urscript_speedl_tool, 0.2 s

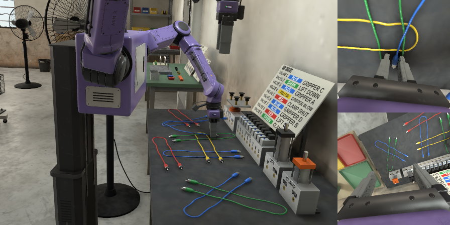R 158 82 906, 0 100 0, 8 0 100, 94. L 233 523 1379, 7 100 0, 2 0 100, 24. Base. Camera 541, 2 30 95, 100 -5 0

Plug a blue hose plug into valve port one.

speedl(in_tool([0.000, 0.000, 0.000, 0.00, 0.00, 0.00]), a=5) # right
rq_move(0) # right
speedl(in_tool([0.000, 0.000, 0.004, 0.00, 0.00, 0.00]), a=5) # left
rq_move(255) # left
set_base([0.000, 0.000, 0.00])
